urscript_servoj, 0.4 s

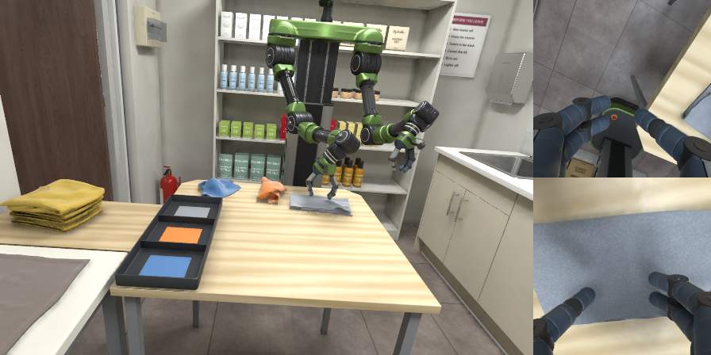R joints -24 35 61 -37 -114 -68, 612 -52 52, 0 -1 -100, 14 99 -1, 55, tips 0 -37 145, 12 35 147, -12 35 147. L joints 13 24 100 43 -111 118, 586 263 172, 0 0 -100, 34 -94 0, 25, tips 0 21 145, 12 -20 147, -12 -20 147. Torso joints 646. Base. Camera 1784 -359 534, -94 7 -34, 4 100 8
servoj([-0.4185, 0.6071, 1.0595, -0.6474, -1.9935, -1.1892]) # right
rq_move(143) # right
set_thumb([0.000, -0.037, 0.145]) # right
set_index([0.012, 0.035, 0.147]) # right
set_middle([-0.012, 0.035, 0.147]) # right
servoj([0.2192, 0.4117, 1.7475, 0.7459, -1.9360, 2.0559]) # left
rq_move(205) # left
set_thumb([0.000, 0.021, 0.145]) # left
set_index([0.012, -0.020, 0.147]) # left
set_middle([-0.012, -0.020, 0.147]) # left
set_torso([0.646])
set_base([0.000, 0.000, 0.0000])

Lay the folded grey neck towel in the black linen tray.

servoj([-0.4193, 0.6142, 0.9881, -0.6278, -1.9518, -1.1357]) # right
rq_move(140) # right
set_thumb([0.000, -0.038, 0.145]) # right
set_index([0.012, 0.036, 0.146]) # right
set_middle([-0.012, 0.036, 0.147]) # right
servoj([0.2185, 0.4107, 1.7493, 0.7461, -1.9364, 2.0570]) # left
set_thumb([0.000, 0.022, 0.145]) # left
set_index([0.012, -0.020, 0.146]) # left
